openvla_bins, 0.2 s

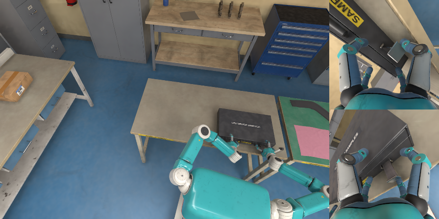R 761 287 1394, 15 -33 93, -11 93 35, 89, tips 0 -51 123, 52 0 123, 0 52 123, -52 0 124. L 504 246 1425, 15 -32 93, -11 93 34, 89, tips 0 51 123, 51 0 123, 0 -51 123, -51 0 123. Base. Camera 1360, 1 -58 -82

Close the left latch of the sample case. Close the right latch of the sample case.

129 119 123 128 128 128 181 128 128 128 128 128 128 128 128 128 128 128 128 129 119 122 128 128 128 181 128 128 128 128 128 128 128 128 128 128 128 128 128 128 128
